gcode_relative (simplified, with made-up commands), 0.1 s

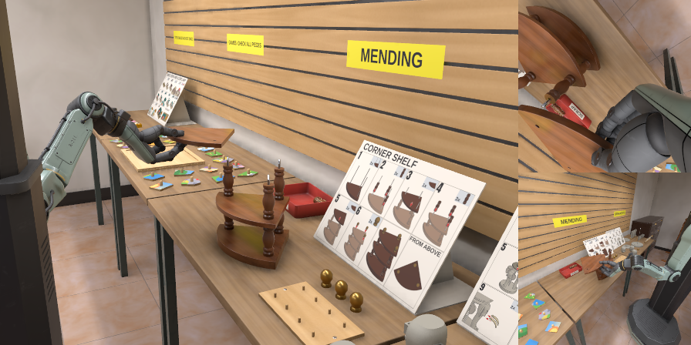R 513 -358 266, 42 -90 8, 3 -7 -100, 5, tips 20 42 148, 30 67 150, 9 67 149, -13 52 67. Base. Camera -854 -305 576, 94 -19 -29, -20 -98 0

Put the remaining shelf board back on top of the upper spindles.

G91 G1 X-13.4 Y-7.9 Z0.2 A-0.2 B-0.1 C-0.3 S0.0
